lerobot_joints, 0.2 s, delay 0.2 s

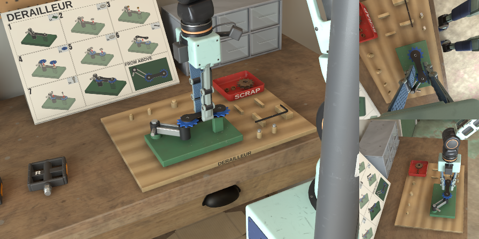R joints -10 17 1 116 -1 46 101, 439 77 985, 0 0 -100, -100 0 0, 28. Torso joints 375. Base. Camera -425 452 1555, 79 -29 -53, -40 -91 -9
{"j1.pos": -9.8, "j2.pos": 17.5, "j3.pos": 1.1, "j4.pos": 116.4, "j5.pos": -0.6, "j6.pos": 46.3, "j7.pos": 101.0, "grip.pos": 21, "t1.pos": 374.9, "forward.pos": 0.0, "left.pos": 0.0, "turn_left.pos": 0.0}

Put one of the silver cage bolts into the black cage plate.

{"j1.pos": -8.0, "j2.pos": 15.1, "j3.pos": 1.9, "j4.pos": 116.3, "j5.pos": -0.8, "j6.pos": 48.7, "j7.pos": 93.5, "grip.pos": 21, "t1.pos": 374.9, "forward.pos": 0.0, "left.pos": -0.1, "turn_left.pos": 0.0}
